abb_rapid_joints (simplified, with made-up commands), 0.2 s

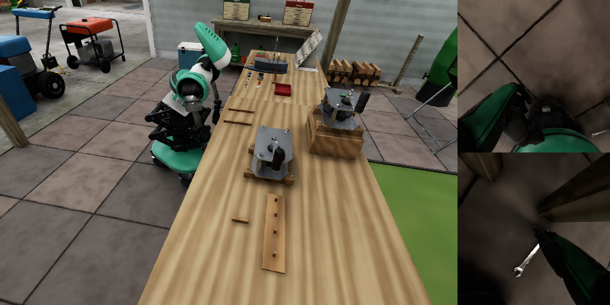R joints 41 13 -53 25 33 -33 30, 291 -237 67, -67 3 -74, 73 -17 -66, 28, tips 55 104 74, 26 141 100, 4 153 102, -17 145 97, -40 123 85. L joints -20 68 -21 85 124 -27 40, 179 375 271, 0 -88 -47, 0 -47 88, 21, tips 17 -22 107, 17 -72 108, 6 -44 74, -10 -40 66, -22 -39 59. Torso joints 5. Base. Camera 582 -1475 1447, -11 78 -62, 98 18 5
T_ROB_R: MoveAbsJ [40.7,12.6,-52.8,25.4,33.0,-32.6,30.3], v10, fine, tool0;
T_ROB_R: g_MoveTo 28.2;
T_ROB_R: Set_thumb [55.4,103.9,74.1];
T_ROB_R: Set_index [26.2,140.8,100.4];
T_ROB_R: Set_middle [4.0,153.4,101.7];
T_ROB_R: Set_ring [-17.3,145.1,97.2];
T_ROB_R: Set_little [-40.0,122.8,84.8];
T_ROB_L: MoveAbsJ [-20.5,67.7,-21.2,84.8,124.0,-27.3,39.6], v10, fine, tool0;
T_ROB_L: g_MoveTo 21.1;
T_ROB_L: Set_thumb [17.2,-21.9,106.9];
T_ROB_L: Set_index [16.7,-72.2,107.7];
T_ROB_L: Set_middle [6.5,-43.7,73.8];
T_ROB_L: Set_ring [-10.1,-39.8,65.8];
T_ROB_L: Set_little [-21.6,-39.4,59.4];
Set_torso [5.2];
Set_base [0.0,0.0,0.0];

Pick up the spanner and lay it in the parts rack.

T_ROB_R: MoveAbsJ [40.3,12.9,-52.7,26.3,33.3,-33.4,30.1], v20, fine, tool0;
T_ROB_R: g_MoveTo 28.0;
T_ROB_R: Set_thumb [55.4,103.8,74.2];
T_ROB_R: Set_index [26.4,143.1,97.3];
T_ROB_R: Set_middle [4.0,151.5,103.5];
T_ROB_R: Set_ring [-17.2,145.2,97.1];
T_ROB_L: g_MoveTo 20.7;
T_ROB_L: Set_index [16.3,-71.5,107.7];
T_ROB_L: Set_middle [6.5,-43.6,73.7];
T_ROB_L: Set_ring [-10.1,-39.6,66.2];
T_ROB_L: Set_little [-21.4,-39.4,58.6];
Set_base [0.1,0.1,0.0];
